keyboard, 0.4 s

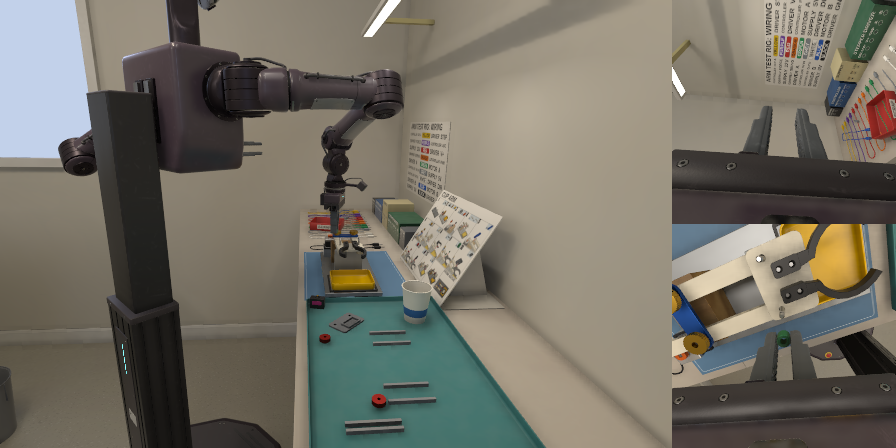R 1 322 1148, 0 100 0, -19 0 -98, 13. L -293 91 1433, 89 -1 46, 1 100 0, 24. Base. Camera 1349, 0 26 97, 100 -2 0

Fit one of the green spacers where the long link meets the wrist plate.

R> w2 x5 L> s1
